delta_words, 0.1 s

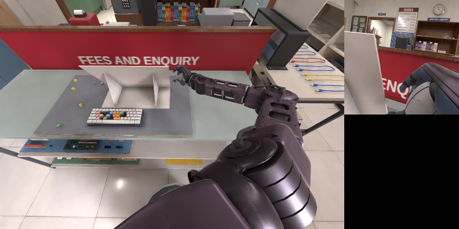R 12 438 573, -64 66 39, 1 -50 87, 25, tips 12 13 104, 12 65 105, 5 36 62, -9 34 55, -18 33 50. Base. Head -34 54. Camera 624, 0 81 58, 100 0 0

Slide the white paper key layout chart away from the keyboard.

R left 7 down 2 away 2 open 1t500500500i500500500m500500500l501500500 B500500500
